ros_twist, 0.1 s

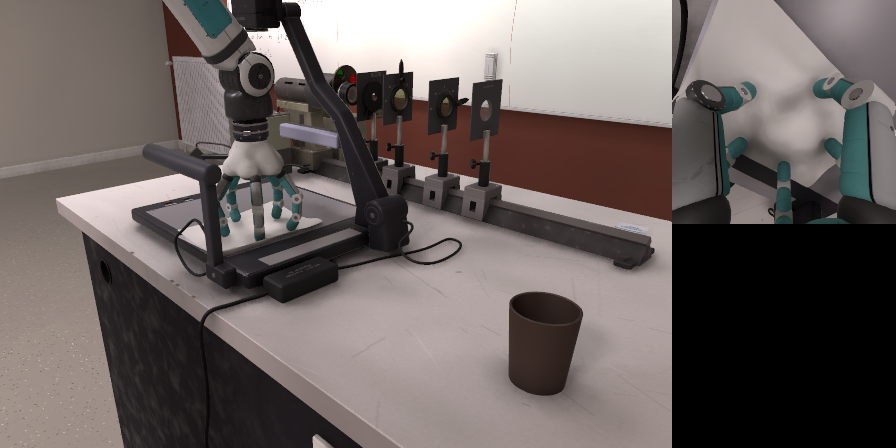R 465 -406 53, 0 0 -100, 53 -85 0, 103, tips 0 -59 147, 59 -20 147, 35 49 147, -35 48 146, -53 -17 146. Camera -420 -603 379, 94 6 -35, 6 -100 -2

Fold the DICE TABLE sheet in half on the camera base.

twist: {linear: {x: -0.006, y: -0.008, z: 0.028}, angular: {x: 0.00, y: 0.00, z: 0.00}}
gripper: {position: 0.107}
thumb: {thumb_x: 0.000, thumb_y: 0.000, thumb_z: 0.000}
index: {index_x: -0.012, index_y: 0.000, index_z: 0.000}
middle: {middle_x: 0.000, middle_y: 0.000, middle_z: 0.000}
ring: {ring_x: 0.000, ring_y: 0.000, ring_z: 0.000}
little: {little_x: -0.012, little_y: -0.001, little_z: 0.000}
